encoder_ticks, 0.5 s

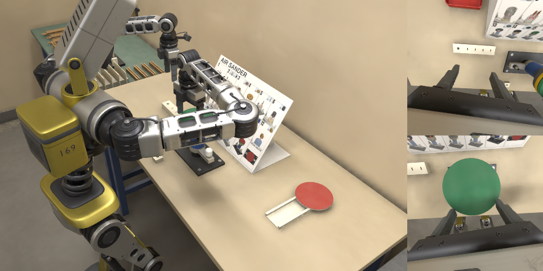R joints 94 35 -80 116 99 -100 83, 359 -102 205, -1 -1 -100, -1 -100 1, 89. L joints 99 34 -86 87 97 -99 35, 485 150 221, 0 0 -100, -34 -94 0, 70. Torso joints 438. Base. Camera -330 -886 934, 55 57 -62, 72 -69 0
3117,2450,1138,3373,3175,911,2992,89,3174,2431,1065,3043,3155,922,2443,70,438,0,0,2048

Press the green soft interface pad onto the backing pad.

3097,2436,1125,3295,3135,921,2922,70,3174,2431,1065,3043,3155,922,2443,70,438,0,0,2048
